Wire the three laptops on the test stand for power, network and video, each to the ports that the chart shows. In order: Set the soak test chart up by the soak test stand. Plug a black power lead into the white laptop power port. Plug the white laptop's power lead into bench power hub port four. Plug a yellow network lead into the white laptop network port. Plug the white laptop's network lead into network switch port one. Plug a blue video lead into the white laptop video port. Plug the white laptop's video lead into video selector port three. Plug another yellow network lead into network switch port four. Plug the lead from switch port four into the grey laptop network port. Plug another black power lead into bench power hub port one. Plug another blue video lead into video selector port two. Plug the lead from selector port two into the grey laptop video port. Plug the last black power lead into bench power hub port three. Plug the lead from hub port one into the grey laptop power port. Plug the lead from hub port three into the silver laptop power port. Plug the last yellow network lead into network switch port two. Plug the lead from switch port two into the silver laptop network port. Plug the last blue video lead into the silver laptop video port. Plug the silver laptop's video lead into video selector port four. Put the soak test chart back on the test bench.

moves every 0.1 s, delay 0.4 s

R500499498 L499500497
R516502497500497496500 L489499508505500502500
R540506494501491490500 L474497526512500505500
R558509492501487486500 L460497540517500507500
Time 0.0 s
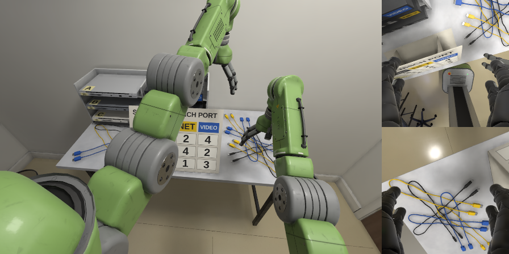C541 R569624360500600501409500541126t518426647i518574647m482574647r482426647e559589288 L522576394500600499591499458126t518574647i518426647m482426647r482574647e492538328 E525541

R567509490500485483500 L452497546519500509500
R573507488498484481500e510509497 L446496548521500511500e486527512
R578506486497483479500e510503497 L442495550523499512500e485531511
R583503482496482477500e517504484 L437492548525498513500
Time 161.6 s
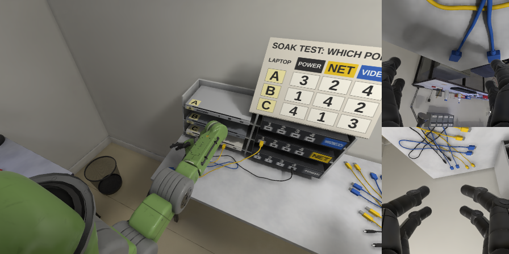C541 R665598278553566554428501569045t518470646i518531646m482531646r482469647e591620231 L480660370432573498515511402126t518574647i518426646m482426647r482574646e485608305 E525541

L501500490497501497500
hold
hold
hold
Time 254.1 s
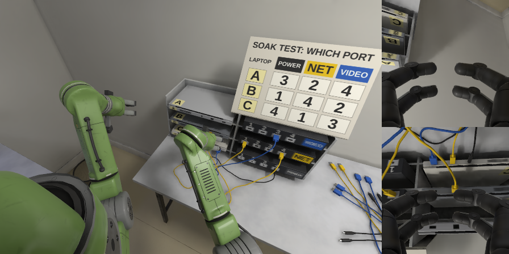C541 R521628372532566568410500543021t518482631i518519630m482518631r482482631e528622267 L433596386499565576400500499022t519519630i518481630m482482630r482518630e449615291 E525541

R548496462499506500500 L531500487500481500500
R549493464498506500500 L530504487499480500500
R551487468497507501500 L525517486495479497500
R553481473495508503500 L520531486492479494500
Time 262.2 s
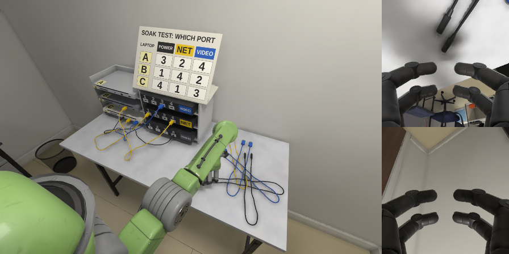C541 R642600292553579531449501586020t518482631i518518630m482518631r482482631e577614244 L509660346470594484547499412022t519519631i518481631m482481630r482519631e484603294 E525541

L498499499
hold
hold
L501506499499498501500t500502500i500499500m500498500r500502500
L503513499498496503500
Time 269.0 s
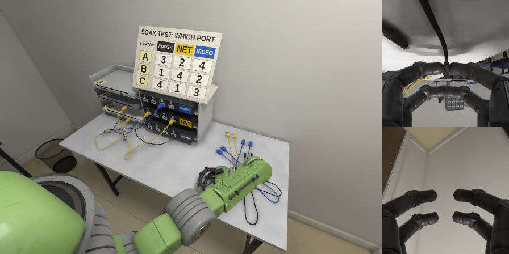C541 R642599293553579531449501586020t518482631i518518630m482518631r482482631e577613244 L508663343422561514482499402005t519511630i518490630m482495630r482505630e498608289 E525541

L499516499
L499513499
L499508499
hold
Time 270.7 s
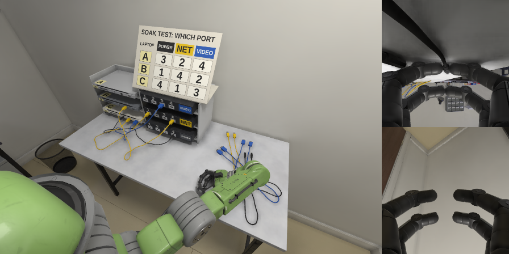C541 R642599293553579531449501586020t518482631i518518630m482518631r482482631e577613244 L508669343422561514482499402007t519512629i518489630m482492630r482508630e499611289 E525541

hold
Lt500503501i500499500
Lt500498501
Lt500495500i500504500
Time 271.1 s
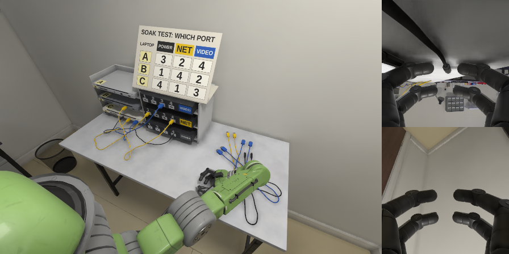C541 R642599293553579531449501586020t518482631i518518630m482518631r482482631e577613244 L509669344422561514482500402032t519524630i518476630m482481631r482520631e499611289 E525541

Lt500494500
L498501500i500505500
L498496500500499499500t500499500i500502500m500503499r500497499
L497490499499498497500t500496498i500507497m500508496r500491496
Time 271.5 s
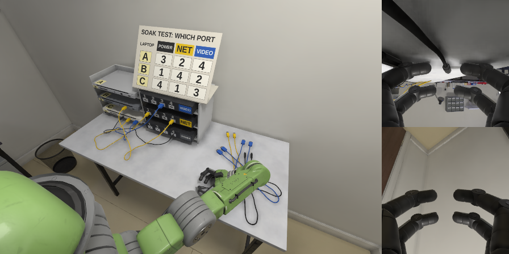C541 R642599293553579531449501586020t518482631i518518630m482518631r482482631e577613244 L509669344422561514482499402036t519526631i518474630m482480631r482521631e499611289 E525541

L496484499499493493500t500492496i500512495m500513494r500487494e493492502
L495483499499488489500t500500501i500500501m500497501r500503501
L494485499499485486500
L494488499499482483500e484486506
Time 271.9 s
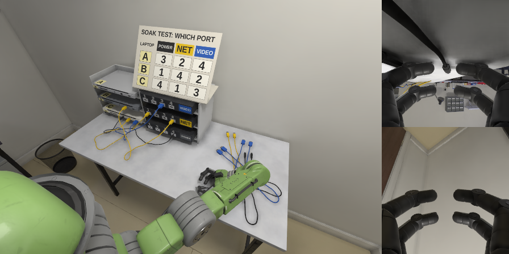C541 R642599293553579531449501586020t518482631i518518630m482518631r482482631e577613244 L508669343423562514482499402027t519521630i518478630m482480630r482520630e498611289 E525541

L494490498501481482500
L494490498502481482500t500501500
L495491497503482483500
L496493497503483484500
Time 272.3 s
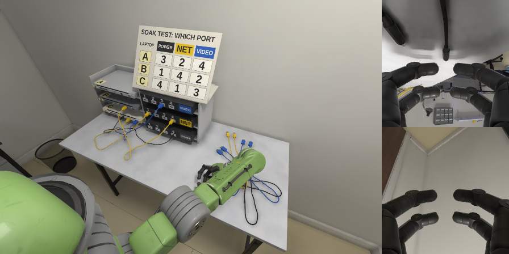C541 R642599293553579531449501586020t518482631i518518630m482518631r482482631e577613244 L507663343432573502497500400021t519519630i518482629m482483629r482517629e494605290 E525541

L496495498503487488500
L497496499502492493500
L498498499501496497500
hold
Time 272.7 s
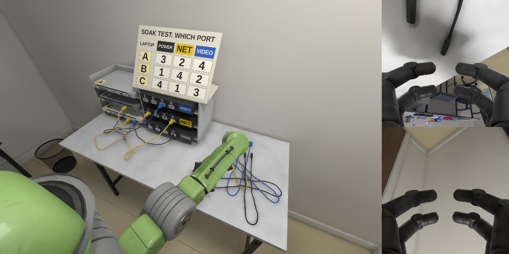C541 R642599293553579531449501586020t518482631i518518630m482518631r482482631e577613244 L506660341455588489524500403025t519520631i518480630m482480630r482520630e485602289 E525541

hold
hold
L500501499499504503500t500497500i500503500m500502500r500498500
L500502499498508507500t500497499i500503499m500503499r500497499
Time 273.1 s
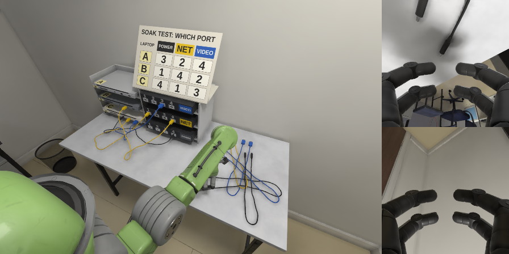C541 R642599293553579531449501586020t518482631i518518630m482518631r482482631e577613244 L506659340468594487537499407025t519521631i518480630m482480630r482520630e480602287 E525541

L501505501497512511500t500493497i500509496m500509496r500491496
L502507502496515514500t500499500i500502500m500501500r500499500
L502508502497516516500t500496499i500507498m500506498r500494498
L502508502498517516500t500502501i500497502m500497502r500503502
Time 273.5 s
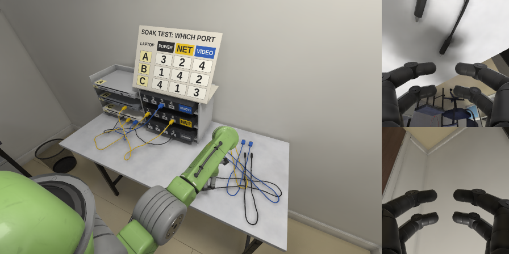C541 R642599293553578531449501586020t518482631i518518630m482518631r482482631e577613244 L506659340466593487535499406024t519520631i518480630m482480630r482520630e481602288 E525541

L502508501499517516500t500502501m500497502r500503502
L502508501500517516500
L503509500501516515500
L502509500502515514500
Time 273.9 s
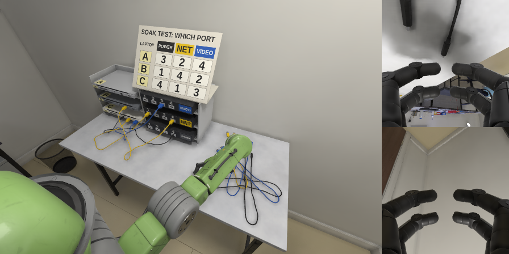C541 R642599293553579531449501586020t518482631i518518630m482518631r482482631e577613244 L506662342443582492513499401011t519515629i518487628m482486628r482514628e488602291 E525541

L500511500502510509500
L499513499501505504500
L498512499
L498509500
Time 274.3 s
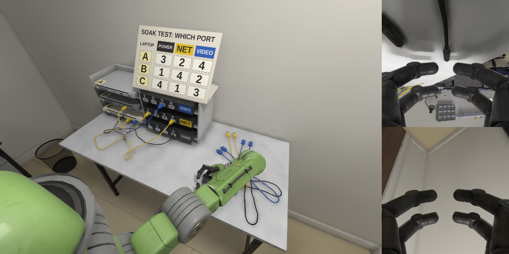C541 R642599293553578531449501586020t518482631i518518630m482518631r482482631e577613244 L507665343426567508489499401018t519517630i518483630m482483630r482517630e495608290 E525541

L498504500500500500500
hold
Lt500500501i500499501
hold
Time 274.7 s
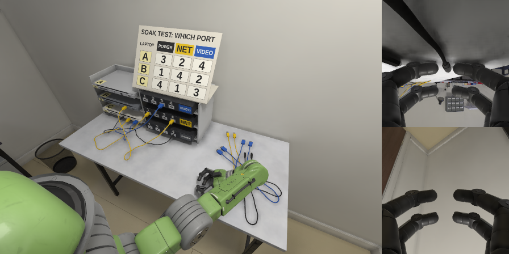C541 R642599293553579531449501586020t518482631i518518630m482518631r482482631e577613244 L507669344422561514482499402018t519517630i518483630m482483630r482517630e497615288 E525541

Lt500497501i500502501m500502500r500497500
L497503499t500495501i500504501m500505500r500495500
hold
Lt500497500i500505500m500505500r500495500
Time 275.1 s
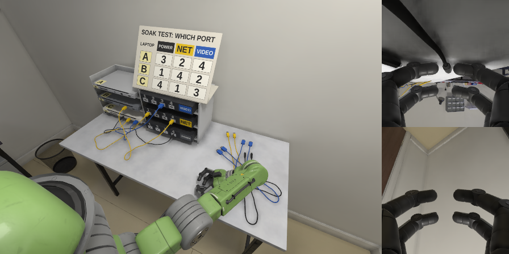C541 R642599293553579531449501586020t518482631i518518630m482518631r482482631e577613245 L507669344422561514481499402018t518517630i518483630m482483630r482517630e497615289 E525541

Lt500497500i500505500m500505500r500495500
L497503498m500505500r500495500
Lt500502501i500499501m500505500r500495500
Lm500505500r500495500
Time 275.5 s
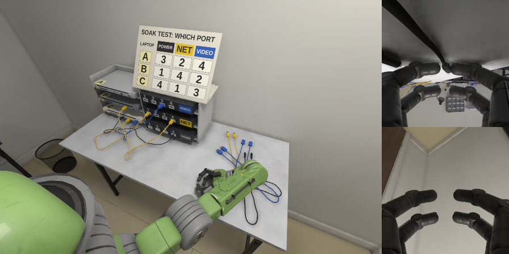C541 R642599293553579531449501586020t518482631i518518630m482518631r482482631e577613245 L507669344423562514481499402011t518513630i518486630m482487630r482513630e497615289 E525541

L497503499t500499499i500504499m500503498r500497498
Lt500493497i500511495m500509493r500491493
Lt500488494i500517490m500516488r500484488
Lt500488493i500518489m500517488r500483488
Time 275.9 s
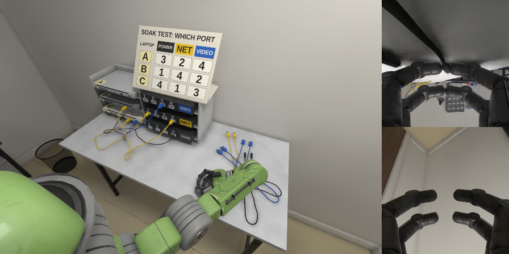C541 R642599293553579531449501586020t518482631i518518630m482518631r482482631e577613244 L507669344423562514481499402008t518512630i518488630m482493631r482507631e497615289 E525541

Lt500487493i500518489r500482488
Li500519489m500517489
L497502499
L497499499
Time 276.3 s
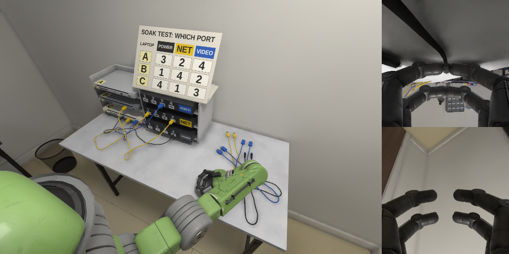C541 R642599293553579531449501586020t518482631i518518630m482518631r482482631e577613245 L507670344423562514481499402006t518511629i518489629m482494629r482505629e496615289 E525541

L497496499
L498491499
L499486499t500491494i500514492m500512492r500488492
L499485499t500495497i500508496m500507497r500493496
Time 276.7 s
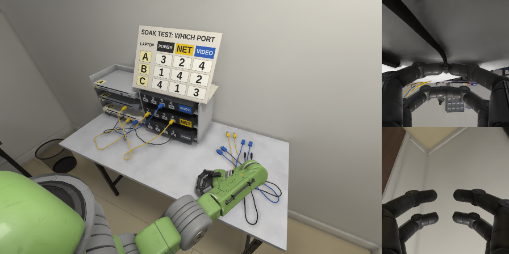C541 R642599293553579531449501586020t518482631i518518630m482518631r482482631e577613244 L507669344423562514481499402005t518510630i518490629m482495629r482505629e496615289 E525541

L499487500
L499492500m500507496
hold
hold
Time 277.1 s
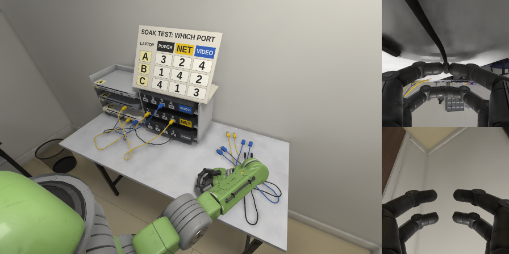C541 R642599293553579531449501586020t518482631i518518630m482518631r482482631e577613244 L507665344422562514481499402005t518511630i518490630m482495629r482505629e496613288 E525541

L492497503500502500500
L483494508500504500500
L472491513500506500500e478513493
L463488518500508500500e473511491
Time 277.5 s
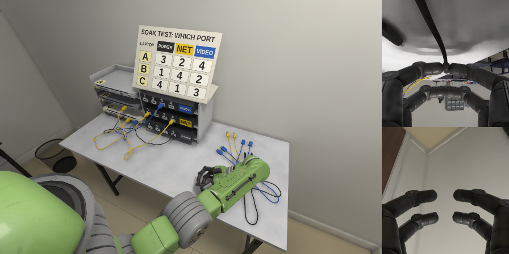C541 R642599293553579531449501586020t518482631i518518630m482518631r482482631e577613244 L506663344422561514482499402005t518511630i518490630m482495629r482506630e496610288 E525541

L457485522500509500500t500494496i500510495m500508495r500491495e470508489
L454482524501510500500t500492495i500512493m500510494r500489493
L454481525501511500500t501491494i500514492m500512493r500488492
L455481526500511500500t501490493i500515490m500514491r500486490
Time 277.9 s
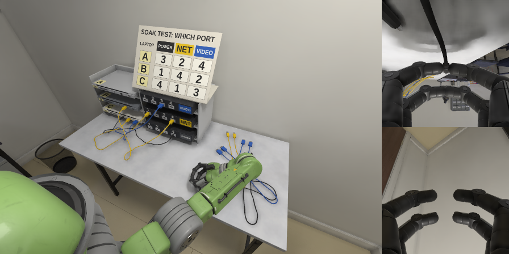C541 R642599293553579531449501586020t518482631i518518630m482518631r482482631e577613244 L498660348424562519475499403005t518511630i518490630m482495629r482506630e490614286 E525541

L455482526500511501500t500488492i500517489m500515490r500484489
L453483526500511501500t500487491i500519487m500517488r500482487
L453483526500511500500
L454483526501511500500
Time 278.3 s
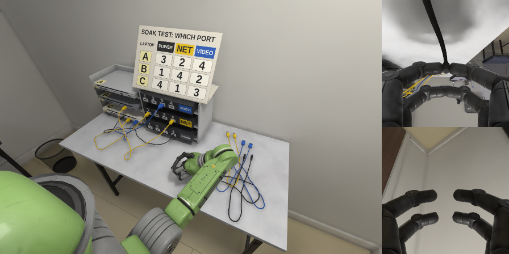C541 R642599293553579531449501586020t518482631i518518630m482518631r482482631e577613244 L480653360428563530461499408005t519511630i518490630m482495629r482506630e478618281 E525541

L455486526501512500500
L455490526500514500500
L457498527500517500500
L459507528501520500500
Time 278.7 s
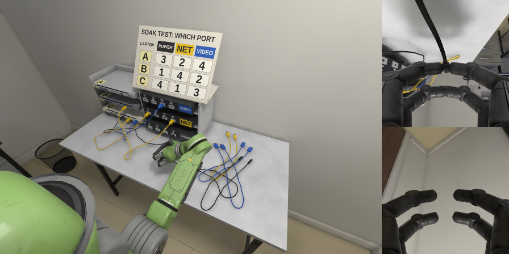C541 R642599293553579531449501586020t518482631i518518630m482518631r482482631e577613244 L460646372434563540447499415005t519511630i518490630m482495629r482505629e469621278 E525541

L459513528501524499500
L460514525500526499500
L466512520501527500500
L474507515501527500500
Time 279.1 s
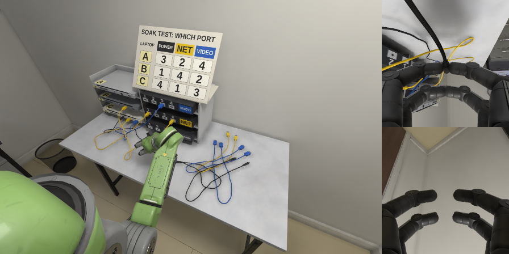C541 R642599293553579531449501586020t518482631i518518630m482518631r482482631e577613244 L442643384444563553430499428005t519511630i518490630m482495629r482505629e463622277 E525541

L482503509501528499500
L489498505500529499500
L491496503500530499500
L492495503500530499500
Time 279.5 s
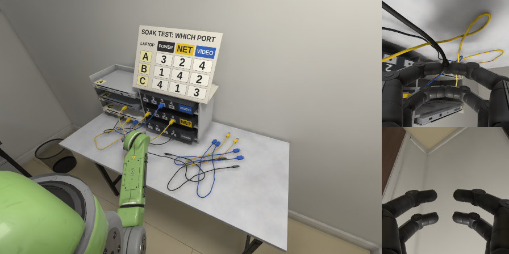C541 R642599293553578531449501586020t518482631i518518630m482518631r482482631e578613244 L428648395467564570409498459005t519511630i518490630m482495629r482505629e458624275 E525541

L492496503500529499500
L494498504500528499500
L498503511500523499500
L504509519501517499500
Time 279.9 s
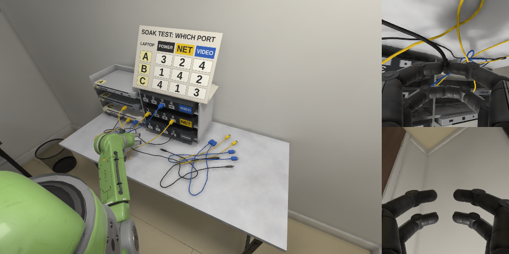C541 R642599293553578531449501586020t518482631i518518630m482518631r482482631e577613244 L423648398499564577400499500005t519511630i518489630m482495629r482505629e453624277 E525541

L511517528501510499500
L516522534501504499500
L519525537
L519525535502499500500
